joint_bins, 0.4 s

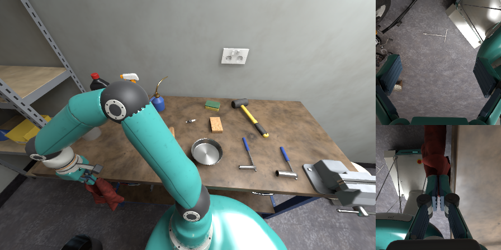R joints 1 21 104 -24 57 13, 466 -258 56, 0 1 -100, -1 -100 -1, 2. L joints -13 5 102 -20 79 -27, 400 220 197, 0 0 -100, -71 -71 0, 96. Torso joints 518. Camera 67 -80 595, 5 -68 -73, -100 -7 0

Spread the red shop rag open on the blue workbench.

181 130 107 161 130 58 0 128 128 128 128 128 128 255 128
